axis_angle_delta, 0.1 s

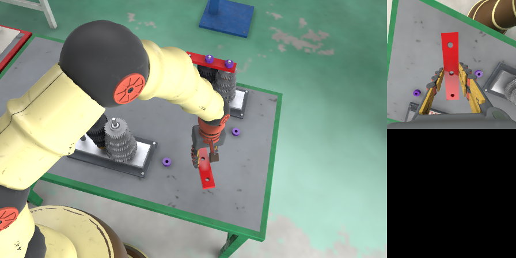R 484 -278 113, -1 -1 -100, -46 89 0, 40. Base. Camera 31 -310 1007, 53 9 -85, 28 -96 7

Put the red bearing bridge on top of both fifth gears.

position: 0.2 4.7 2.9; rotation: 0.06 -0.01 1.00 8.5; gripper: 3.0
base: 0.0 0.0 0.0
